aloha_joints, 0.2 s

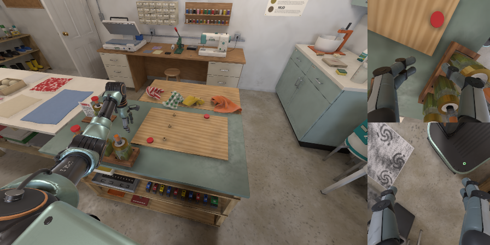R joints -41 8 86 5 -56 -50, 52 -300 640, -18 -4 -98, 61 78 -15, 126, tips 0 -75 146, 12 74 147, -12 74 147. L joints 42 35 56 26 -103 12, 560 537 1003, -1 0 -100, -86 -51 1, 51, tips 0 35 145, 12 -34 146, -12 -34 146. Torso joints 822. Base. Camera 129 31 1588, 67 26 -69, 37 -93 0
[0.736, 0.609, 0.977, 0.445, -1.797, 0.203, 0.41, 0.000, 0.035, 0.145, 0.012, -0.034, 0.146, -0.012, -0.034, 0.146, -0.708, 0.142, 1.508, 0.095, -0.979, -0.877, 1.00, 0.000, -0.075, 0.146, 0.012, 0.074, 0.147, -0.012, 0.074, 0.147, 0.822, 0.000, 0.000, 0.000]

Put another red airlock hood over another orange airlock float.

[0.708, 0.491, 1.017, 0.372, -1.773, 0.296, 0.41, 0.000, 0.035, 0.145, 0.012, -0.035, 0.146, -0.012, -0.033, 0.146, -0.709, 0.142, 1.508, 0.096, -0.978, -0.877, 1.00, 0.000, -0.075, 0.146, 0.012, 0.074, 0.147, -0.012, 0.074, 0.147, 0.822, 0.000, 0.000, 0.000]
